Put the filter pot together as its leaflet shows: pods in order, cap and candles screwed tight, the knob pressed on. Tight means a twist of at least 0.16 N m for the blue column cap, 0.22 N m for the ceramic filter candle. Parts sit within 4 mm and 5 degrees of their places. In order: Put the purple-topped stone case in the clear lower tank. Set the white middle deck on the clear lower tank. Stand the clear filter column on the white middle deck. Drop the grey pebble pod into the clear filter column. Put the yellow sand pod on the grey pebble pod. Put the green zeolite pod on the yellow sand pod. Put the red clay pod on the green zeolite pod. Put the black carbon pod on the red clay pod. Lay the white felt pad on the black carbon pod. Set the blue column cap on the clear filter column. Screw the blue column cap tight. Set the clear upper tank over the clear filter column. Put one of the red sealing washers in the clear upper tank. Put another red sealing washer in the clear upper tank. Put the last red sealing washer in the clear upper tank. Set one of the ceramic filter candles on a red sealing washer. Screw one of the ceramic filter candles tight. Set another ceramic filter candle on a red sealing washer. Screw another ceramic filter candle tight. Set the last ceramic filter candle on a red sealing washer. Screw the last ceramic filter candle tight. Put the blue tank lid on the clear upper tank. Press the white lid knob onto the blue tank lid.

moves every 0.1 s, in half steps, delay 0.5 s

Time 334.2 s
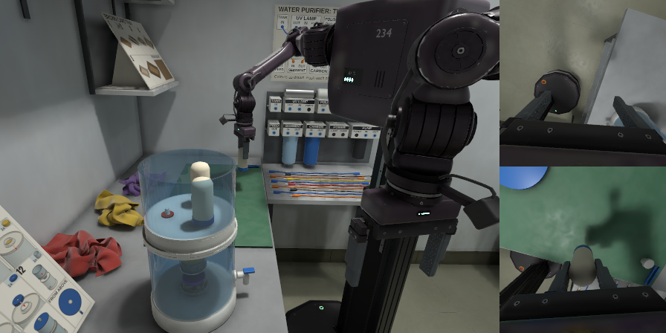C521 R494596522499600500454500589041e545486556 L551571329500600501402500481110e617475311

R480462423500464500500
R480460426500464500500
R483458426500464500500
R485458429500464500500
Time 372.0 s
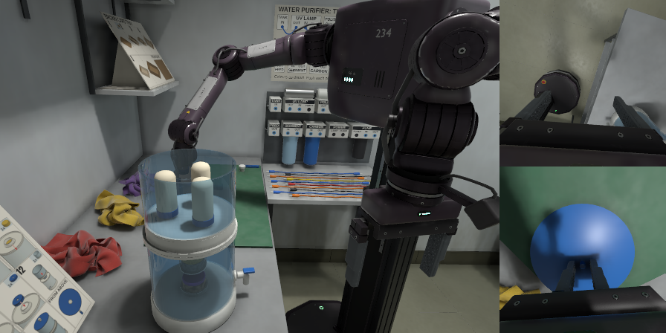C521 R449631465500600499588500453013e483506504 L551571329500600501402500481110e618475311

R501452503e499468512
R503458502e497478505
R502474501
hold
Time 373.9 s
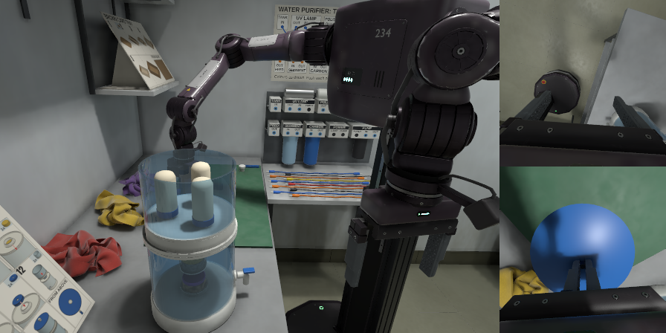C521 R449608465500600499588500453009e486493515 L551571329500600501402500481110e618475311

R505402457e490460472
R507404451e489442459
R508406445e490434450
R510408439502498501500e494432445
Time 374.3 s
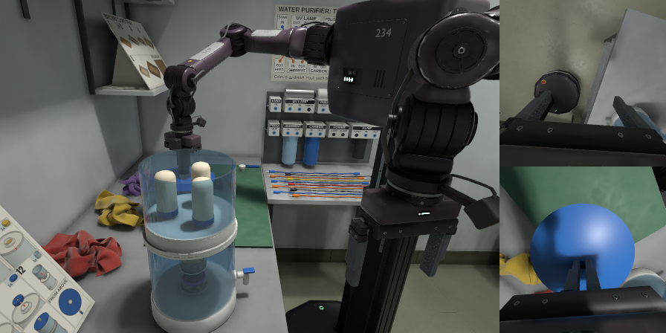C521 R449585461500600499588500453009e487485518 L551571329500600501402500481110e618475311

R512412436e497434440
R514420432e502434436
R518426427e507434430
R521432423e508442424
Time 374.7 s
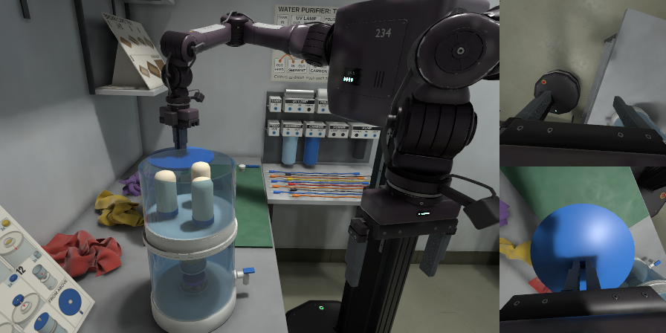C521 R449564451500600499588500453009e486474512 L551571329500600501402500481110e618475311

R526440416e512450419
R529452411e514458415
R531462408e512472414
R535474405498498499500e511488413
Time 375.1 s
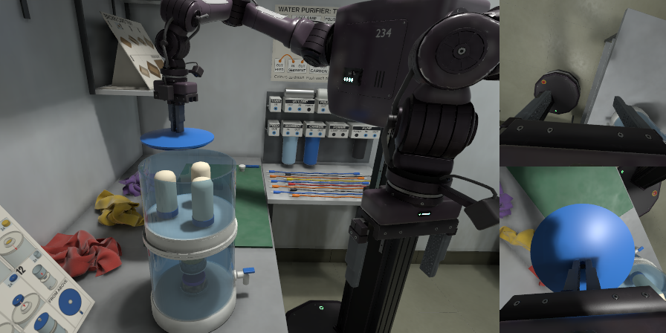C521 R452546436499600500588501453009e487459499 L551571329500600501402500481110e618475311

R538488405e510500410
R538500405e511506409
R539510408
R536522418
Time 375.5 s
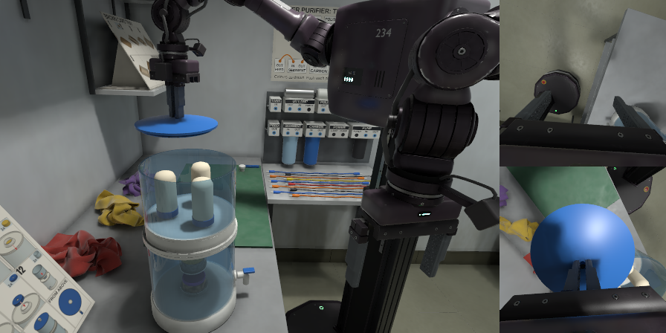C521 R457534416499600500588501453009e490449481 L551571329500600501402500481110e618475311

R529534435
R517538461
R507534486
R503518499
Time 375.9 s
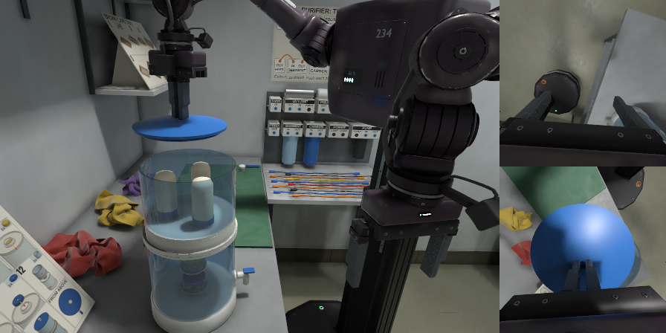C521 R465532394500600500589500454009e492450462 L551571329500600501402500481110e618475311

hold
hold
hold
hold
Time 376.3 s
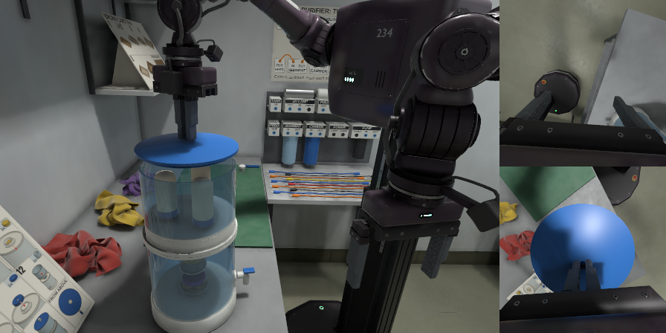C521 R470540381500600500589500454009e493455453 L551571329500600501402500481110e618475311

hold
R500498507
hold
R500498507
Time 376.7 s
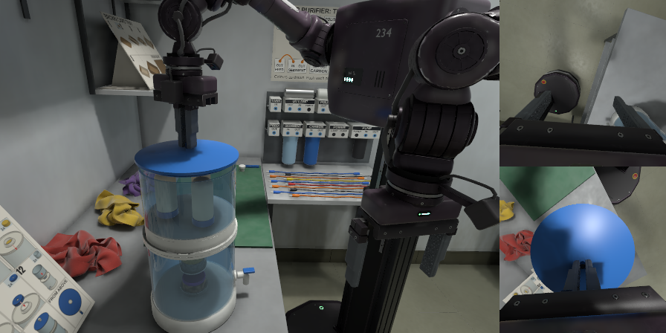C521 R470542381500600500589500454009e492456453 L551571329500600501402500481110e618475311

hold
hold
hold
R501504503
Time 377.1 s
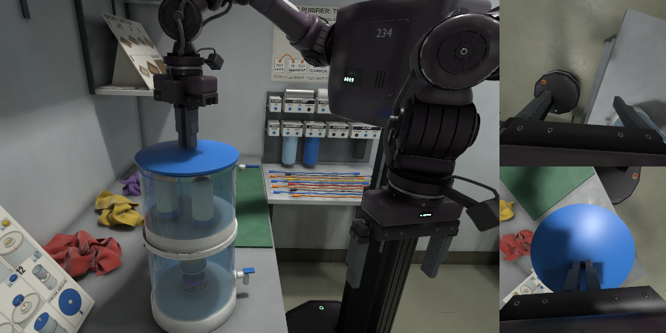C521 R470542381500600500589500454009e492456453 L551571329500600501402500481110e618475311

R501510503
R502512504
R502510504
R502510504
R502510504
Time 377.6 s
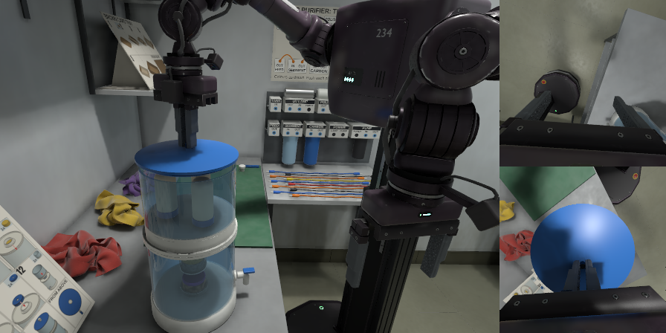C521 R470542381500600500589500454009e492456453 L551571329500600501402500481110e618475311

hold
hold
hold
hold
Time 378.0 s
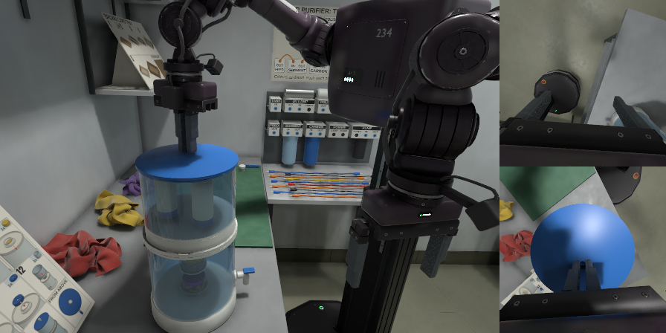C521 R470545381500600500589500454009e491458453 L551571329500600501402500481110e618475311

R501500503500500500514
R501500503500500500513
hold
hold
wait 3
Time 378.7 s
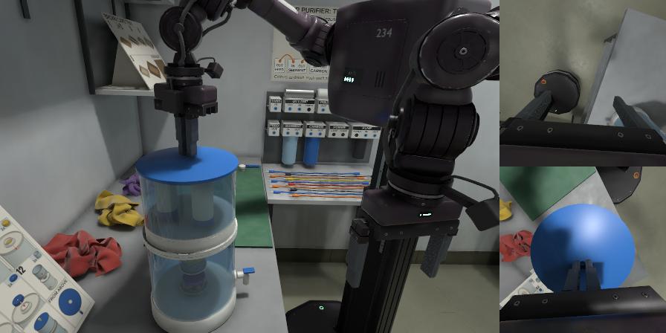C521 R470546381500600500589500454009e491458453 L551571329500600501402500481110e618475311

hold
R503478509
R502460518e509476508
R505460539
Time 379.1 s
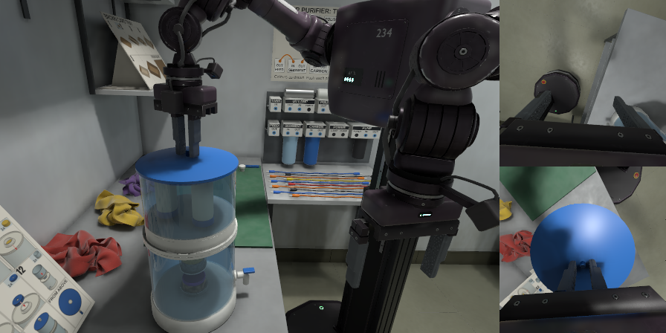C521 R470546381500600500589500454022e491458453 L551571329500600501402500481110e618475311

R509474562
R509494586
R511510602
R512524607e484504591
R511530604500500500528e491508588
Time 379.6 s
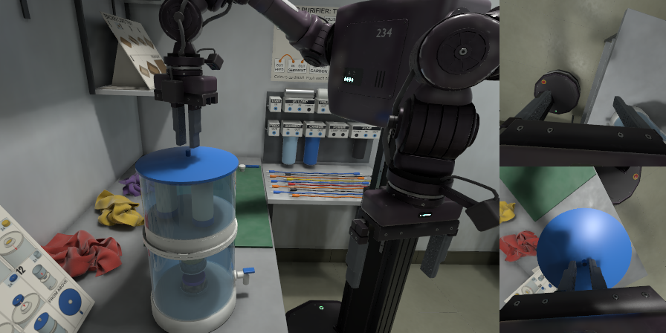C521 R471540385500600500589500454022e492454457 L551571329500600501402500481110e618475311

R512536603e493516585
R511540602
R511544602501498498500
R510544599
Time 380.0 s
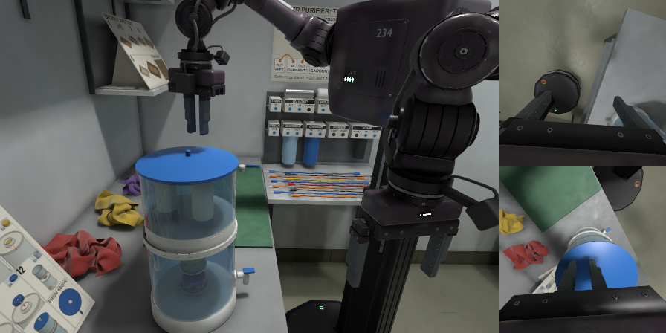C521 R473541405500600499589500454022e488453478 L551571329500600501402500481110e618475311

R509546598
R510550596e516536576
R510550596e523538576
R511550594502498501500e526556583
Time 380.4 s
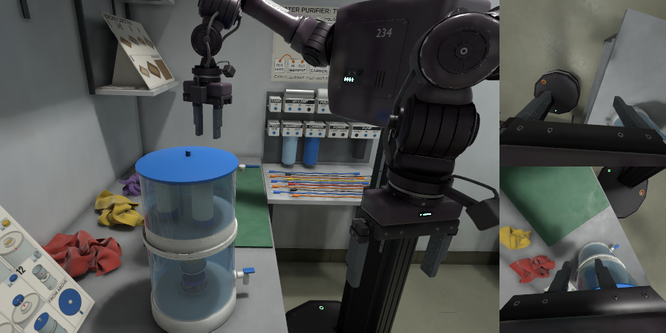C521 R475550428500600499589500455050e487458499 L551571329500600501402500481110e618475311

R511550594e531576582
R510552596e545582586
R510550596500500500500e558580578
R512548596e569574573
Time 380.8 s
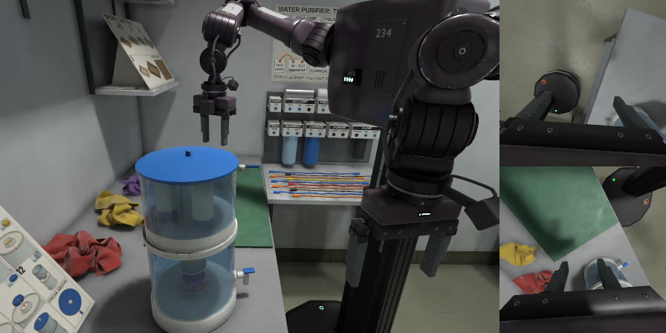C521 R477561449500600499589499455050e491467518 L551571329500600501402500481110e618475311

R511546597e578564563
R511546597500498500500e581542552 Le496496499
R511544597e577518543
R512544603e576498537
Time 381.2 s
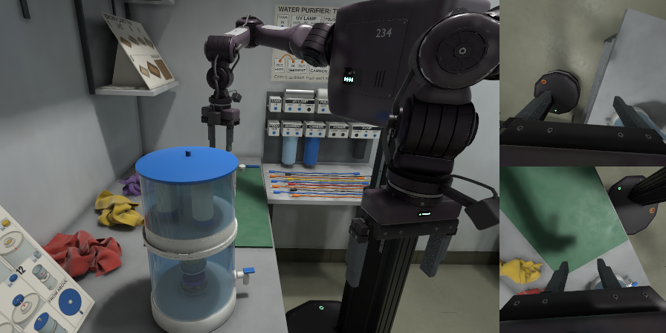C521 R479573470500600499590500456050e502485537 L551571329500600501402500481110e618475311

R512540600e571498527
R512538600
R513538598501500503500
R515538599
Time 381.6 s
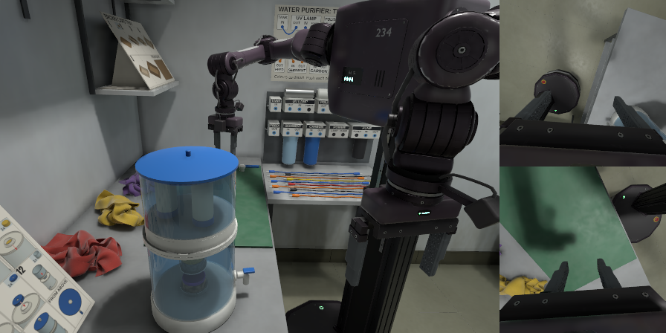C521 R481583491501600499590499457050e521495549 L551571329500600501402500481110e618475311

R515534599
R515532599500498500500e540498505
R513532601e534502504
R513530601e525498502
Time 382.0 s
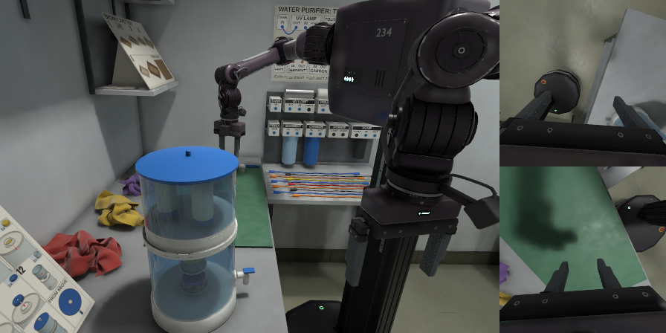C521 R483592513500600499590500457050e538494555 L551571329500600501402500481110e617475311

R515530599e519496501
R518530602
R515530602
R516530601
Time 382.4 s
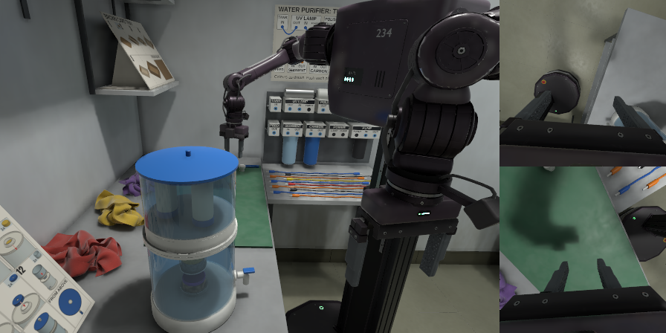C521 R486600536500600499591499458050e547494556 L551571329500600501402500481110e617475311

R515532599
R514538597e475516495
R513544584
R511544573502500501500e461532493
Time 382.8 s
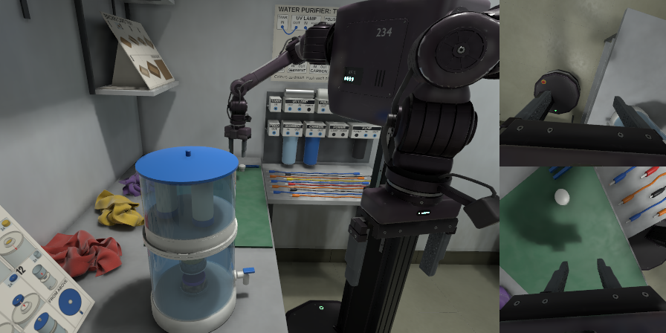C521 R490607559500600499591499458050e549493556 L551571329500600501402500481110e617474311

R502530554505500503500e497554493
R503522521503500502500e526578494
R509522501498500499500e523572487
R508518498e508550488
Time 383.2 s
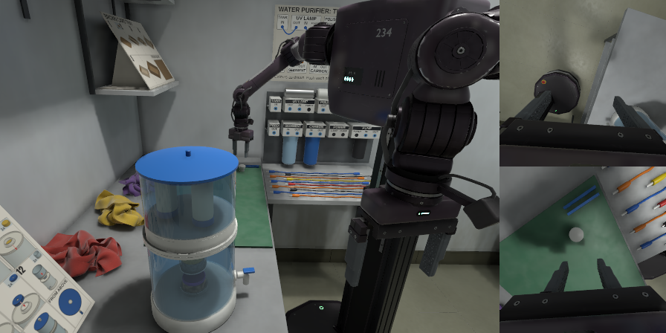C521 R493616580500600499591499458050e542496556 L551571329500600501402500481110e617475311

R504508498e502524494
hold
hold
hold
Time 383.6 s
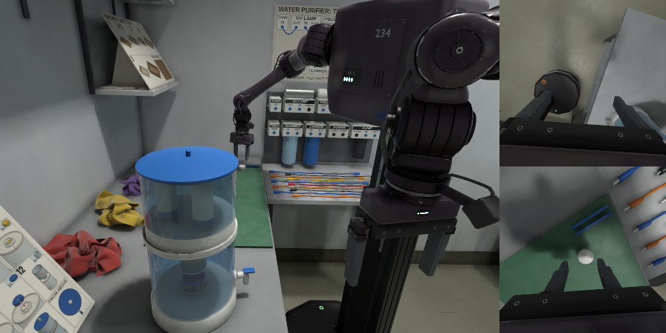C521 R493623587500600500591500458050e544510554 L551570329500600501402500481110e617475311

hold
R503498499
R504498498
R505498496
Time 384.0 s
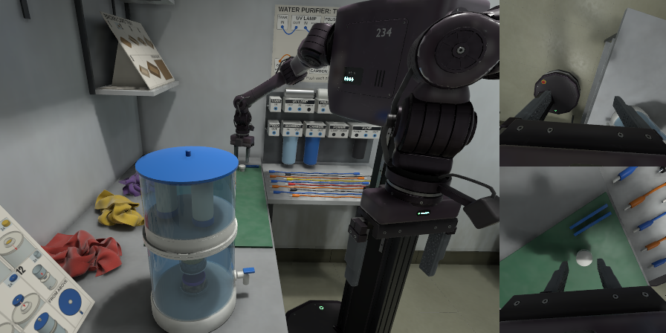C521 R493624587500600500591500458050e544513553 L551571329500600501402500481110e617474311

hold
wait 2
R503518499e500530490
R503540499e496558478
R504544498e494560474
